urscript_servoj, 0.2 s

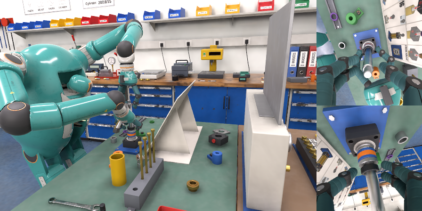R joints 60 48 -57 103 101 -58 -124, 404 -2 105, -13 70 -70, -99 -1 17, 43, tips 0 -31 145, 12 30 147, -12 29 146. L joints 121 38 -100 101 -66 68 63, 403 4 207, 1 0 -100, 96 -27 1, 36, tips 0 27 146, 12 -26 146, -12 -26 146. Torso joints 483. Base. Camera 843 -850 457, -33 91 -26, 94 33 -4
servoj([1.0504, 0.8425, -0.9877, 1.8006, 1.7620, -1.0036, -2.1598]) # right
rq_move(167) # right
set_thumb([0.000, -0.031, 0.145]) # right
set_index([0.012, 0.030, 0.147]) # right
set_middle([-0.012, 0.029, 0.146]) # right
servoj([2.1047, 0.6700, -1.7430, 1.7577, -1.1536, 1.1916, 1.0983]) # left
rq_move(182) # left
set_thumb([0.000, 0.027, 0.146]) # left
set_index([0.012, -0.026, 0.146]) # left
set_middle([-0.012, -0.026, 0.146]) # left
set_torso([0.483])
set_base([0.000, 0.000, 0.0000])

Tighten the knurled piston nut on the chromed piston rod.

servoj([1.0522, 0.8380, -0.9884, 1.7968, 1.7617, -1.0046, -2.1588]) # right
rq_move(178) # right
set_thumb([0.000, -0.026, 0.145]) # right
set_index([0.012, 0.025, 0.147]) # right
set_middle([-0.012, 0.025, 0.146]) # right
servoj([2.1033, 0.6694, -1.7432, 1.7565, -1.1531, 1.1918, 1.0972]) # left
rq_move(194) # left
set_thumb([0.000, 0.021, 0.146]) # left
set_index([0.012, -0.021, 0.146]) # left
set_middle([-0.012, -0.022, 0.146]) # left
set_base([0.000, 0.000, -0.0002])
